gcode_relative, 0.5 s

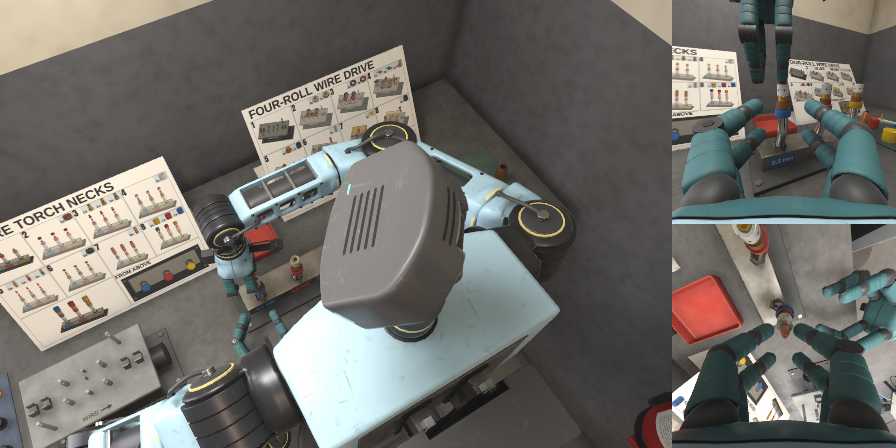R 364 144 175, 0 0 -100, -94 35 0, 19, tips 19 -18 131, 19 18 131, -19 17 131, -19 -17 131. L 290 151 120, 90 -38 22, -39 -92 0, 42, tips 19 29 131, 19 -30 132, -19 -29 131, -19 29 131. Base. Camera -88 165 1079, 45 -23 -86, -49 -87 -2

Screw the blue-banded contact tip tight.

T1 G91 G1 X-15.1 Y0.2 Z-0.5 A0.0 B0.1 C42.3 S18.9
T2 G91 G1 X0.0 Y0.0 Z0.0 A0.0 B0.0 C0.0 S41.9
